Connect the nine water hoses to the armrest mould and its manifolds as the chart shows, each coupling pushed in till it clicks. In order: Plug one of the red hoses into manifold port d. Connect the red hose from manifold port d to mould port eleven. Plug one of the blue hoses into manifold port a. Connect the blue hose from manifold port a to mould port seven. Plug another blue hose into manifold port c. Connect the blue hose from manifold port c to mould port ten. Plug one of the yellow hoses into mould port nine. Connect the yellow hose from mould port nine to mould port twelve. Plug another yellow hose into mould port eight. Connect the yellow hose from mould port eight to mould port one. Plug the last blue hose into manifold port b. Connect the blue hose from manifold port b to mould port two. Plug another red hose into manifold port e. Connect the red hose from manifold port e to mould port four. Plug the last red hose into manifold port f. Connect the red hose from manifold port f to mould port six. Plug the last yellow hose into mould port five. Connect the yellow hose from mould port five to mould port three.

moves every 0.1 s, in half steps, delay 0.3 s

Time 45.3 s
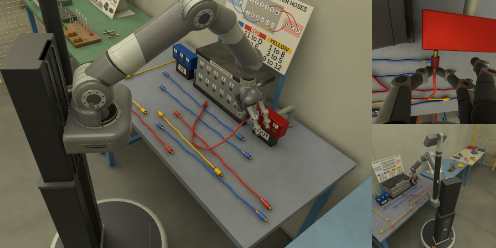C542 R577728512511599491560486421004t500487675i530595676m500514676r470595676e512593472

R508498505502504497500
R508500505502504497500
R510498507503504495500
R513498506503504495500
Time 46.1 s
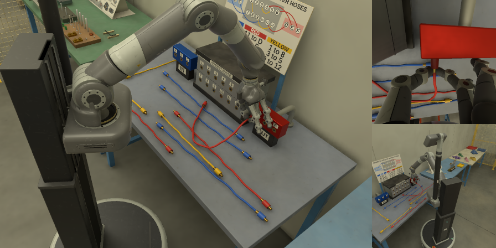C542 R580728514513599492556486418004t500487675i530595676m500513676r470595676e512594474

R523496513
R525496516
R522498514
R525496516
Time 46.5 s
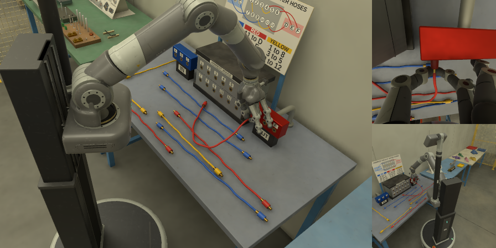C542 R581728515514599493556486418004t500487675i530595676m500513676r470595676e513595474

R503502502500500500500
hold
hold
hold
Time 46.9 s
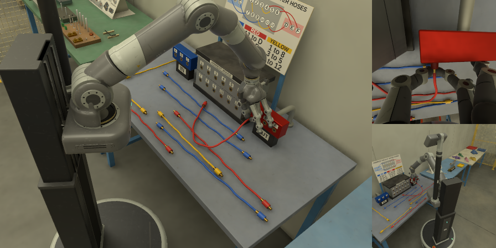C542 R581728515513599492556486418004t500487675i530595676m500514676r470595676e513595474

hold
hold
R502502501
R498502499
hold
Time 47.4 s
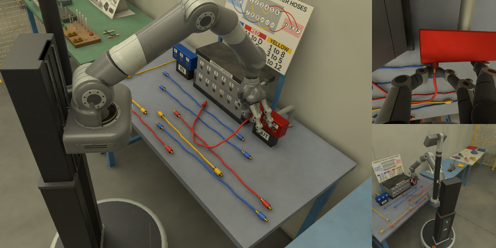C542 R581728515513599492556486418004t500487675i530595676m500514676r470595676e513595474

hold
R499500497t500524487m500463479
R498498496t500515492i500507497m500474487r500508496
Rt500497499i500520489m500497498r500517491
R495494497t500484501i500522486m500513501r500522487
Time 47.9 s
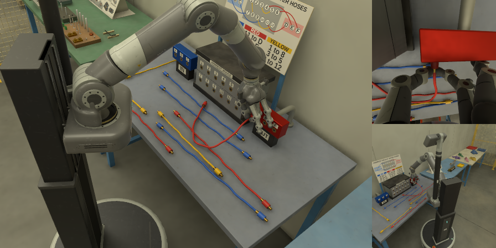C542 R581728515513599493556486418004t500487675i530595676m500514676r470595676e513595474

R492486495t500482501i500522484m500517502r500522485
R488472492500498500500t500484501m500517502
R484444487499488502500t500492500m500508501r500508493
R482416484498476503500t500498500m500501500
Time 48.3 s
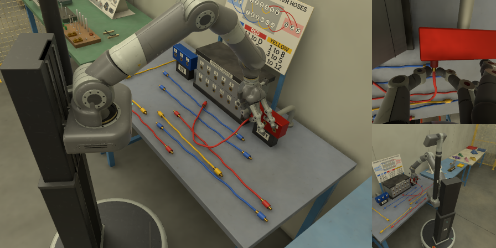C542 R580727514513599493556486418024t500476675i530617663m500522677r470617664e512593474

R486400488498470506500m500499500
R491398492497466508500
R497400498496464507500e471466467
R498404499497464505500
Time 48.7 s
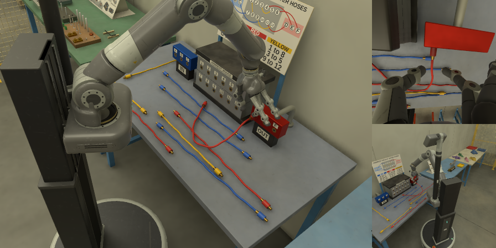C542 R576710512513599494568487428038t500468676i530625657m500530678r470625657e505583468

R501408498497462505500
R500412500496462507500
R502416501496464507500
R500418500494464506500
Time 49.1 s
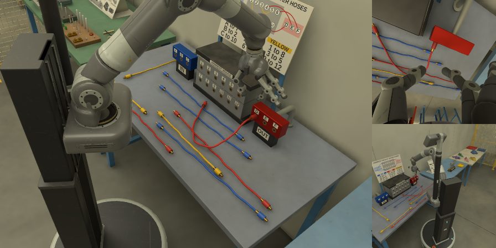C542 R576689511511599495586488450038t500469676i530625657m500529678r470625657e498576461

R497420501495464504500
R496422502495464504500
R494426501495464504500
R492428502493464503500
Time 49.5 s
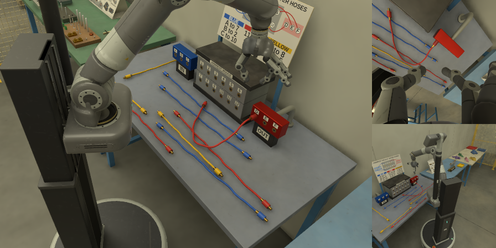C542 R575671511510599494597489476038t500469676i530625657m500529678r470625657e493572460

R484430502493464503500
R479432503493464503500
R473436501493464503500
R468438505494464501500e471482493
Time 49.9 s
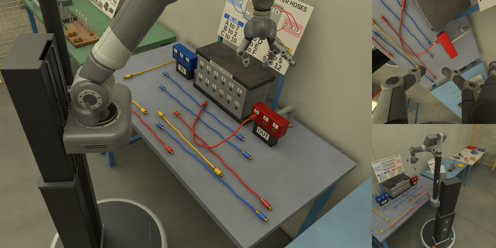C542 R573655512510599493599491505038t500469676i530625657m500529678r470625657e488569459

R458446506493464500500
R451454506493466500500
R442464508494466501500
R438474507494464501500
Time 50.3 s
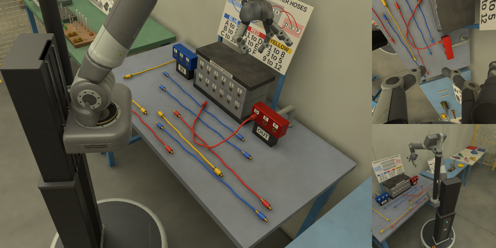C542 R566641513512599491594492533038t500469676i530625657m500529678r470625657e480564458

R434484507493464500500
R431492510494464498500
R432498516494464498500
R435500520494464498500
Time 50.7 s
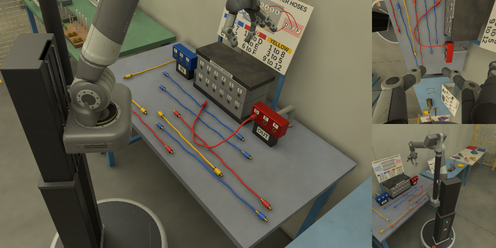C542 R553635514515598490581493558038t500469676i530625657m500529678r470625657e468558457

R439500527496464499500
R443500537497464498500
R452500548495464497500
R462500559495464497500
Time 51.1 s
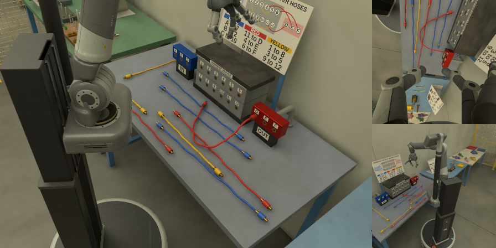C542 R538635519519598491562495578038t500469676i530625657m500529678r470625657e454555457

R476500566497464498500
R489500569497464498500
R500500569498464496500
R508504572499464494500
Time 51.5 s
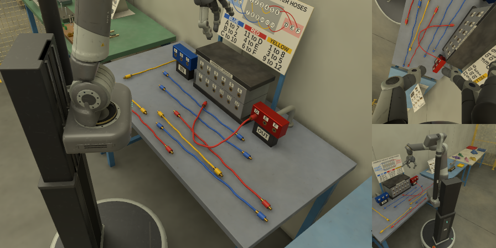C542 R530635531524597494537497593038t500469676i530625657m500529678r470625657e452555459

R511510571499464494500
R514518571499464494500e557520518
R514534566499464494500
R512548558500464493500
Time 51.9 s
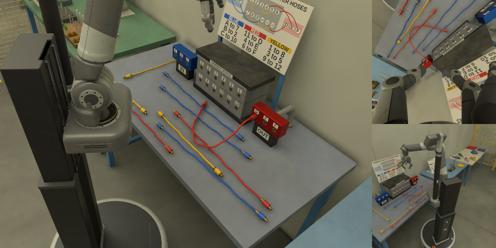C542 R531636547528596499510498599038t500469676i530625657m500529678r470625657e463558463

R508562550502464494500
R506574542502464494500
R508586532502462494500
R507594522502462494500
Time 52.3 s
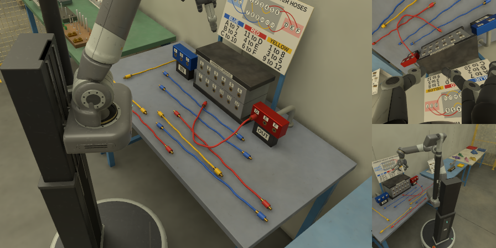C542 R533646561531595506483500599038t500469676i530625657m500529678r470625657e474562467

R503600514502464494500
R502604508503468495500e542522498
R502606504505476496500e544526505
R503608499504486498500e541528515
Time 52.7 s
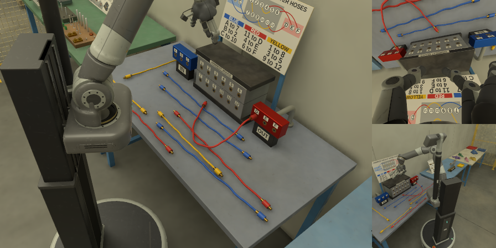C542 R535666567532594514456502590038t500469676i530625657m500529678r470625657e482567469

R499608497501494498500e536532526
R498608496
R499608497
R501606496
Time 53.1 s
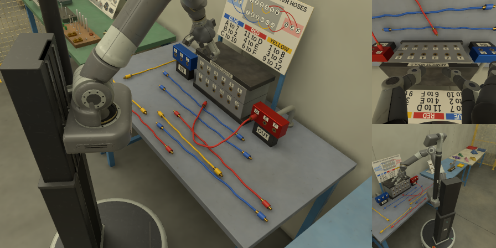C542 R535690568532593519445501584038t500469676i530625657m500529678r470625657e492574473

R501606496
R501608496
R501606496e532554542
R501602496
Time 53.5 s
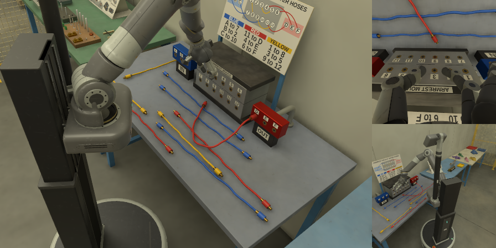C542 R535713568532593519445501584038t500469676i530625657m500529678r470625657e498583483

R501588496
R499572497
R501548496
R502528497
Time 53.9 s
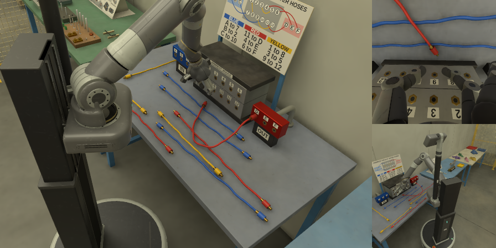C542 R535735568532593519445501584038t500469676i530625657m500529678r470625657e505595492

R501510498
hold
R500500500
R501500498
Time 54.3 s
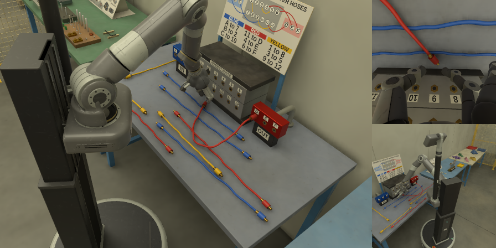C542 R535743568532593520445501584038t500469676i530625657m500529678r470625657e506599496

hold
hold
R499500497499496502500t500503500m500496500
R499500494498490503500t500504500
R500498493496482507500t500501500m500499500
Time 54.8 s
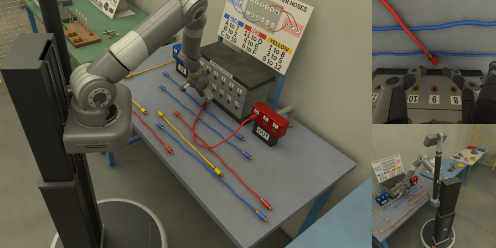C542 R535743568532593520445501584038t500469676i530625657m500529678r470625657e506599496

R499496490493474510500t500506498i500497502m500490497r500497502
R499498490491472511500t500502500i500500501m500498500r500500501
R499498490491470511500t500505499i500498502m500492498r500498502
R498498492489468510500t500500501i500502499m500503501r500502499
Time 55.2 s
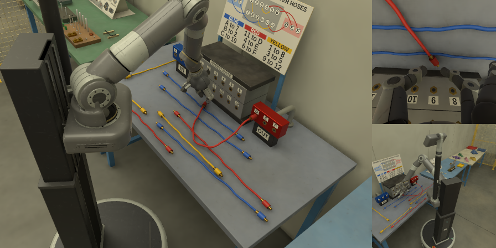C542 R534743567527594520437501578032t500471675i530625657m500526678r470625657e509599491

R501498491489468510500t500499501m500503501
R498498492489468510500
R498498492489470510500
R497500493488474507500
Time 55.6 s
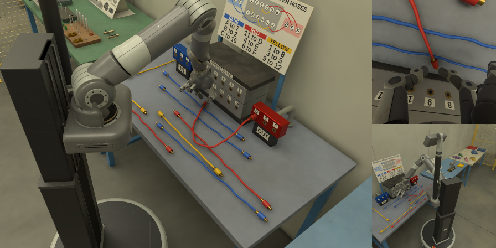C542 R534742564515597518420502561024t500474675i530624657m500521677r470624657e514603485

R499500494491480503500
R498498496494486501500
R499498497497492501500
hold
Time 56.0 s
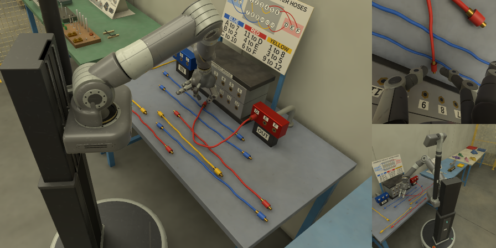C542 R533742563507599512409501542028t500473676i530625657m500524678r470625657e518607482

R501500498499500502500
hold
hold
hold
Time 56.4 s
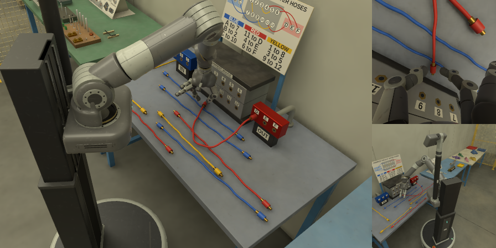C542 R533742562505599510407501537028t500473676i530625657m500524678r470625657e518608482

R500502500503500499500
R501504503504500498500
R502504504508500495500
R502504504510500495500
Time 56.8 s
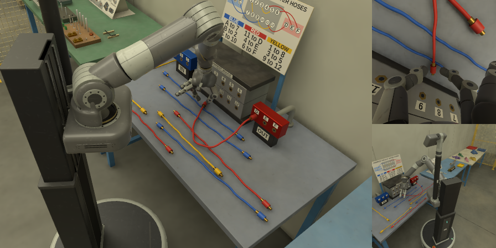C542 R533742562505599511407501537028t500473676i530625657m500524678r470625657e518608482

R502506504510500495500
R502506504509500497500
R502506504509500497500
R502506504510500495500
